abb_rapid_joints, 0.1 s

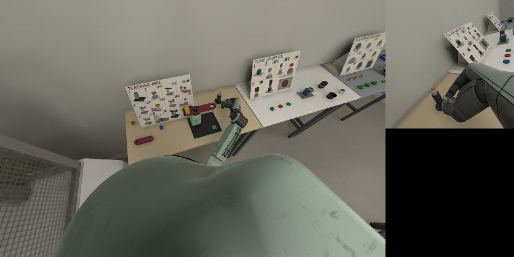R joints 68 16 90 33 -51 31, 462 -565 141, 82 4 -58, 5 -100 0, 1, tips 18 41 148, 22 69 150, 8 54 76, -13 52 67. Torso joints 726. Base. Head -34 60. Camera 85 -38 830, 41 -28 -87, -56 -83 0
MoveAbsJ [68.4,15.7,90.3,32.7,-51.2,31.1], vmax, fine, tool0;
g_MoveTo 1.4;
Set_thumb [18.1,41.4,148.1];
Set_index [22.3,69.3,150.3];
Set_middle [8.4,54.4,75.9];
Set_ring [-13.4,51.6,67.2];
Set_torso [726.4];
Set_base [0.0,0.0,0.0];
Set_head [-34.1,60.1];

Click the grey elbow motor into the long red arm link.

MoveAbsJ [71.5,19.2,87.5,42.8,-59.3,20.3], vmax, fine, tool0;
g_MoveTo 0.4;
Set_thumb [25.4,69.6,137.0];
Set_index [26.9,38.7,136.2];
Set_middle [8.4,53.6,76.4];
Set_ring [-13.4,51.8,67.2];
Set_head [-33.9,60.1];
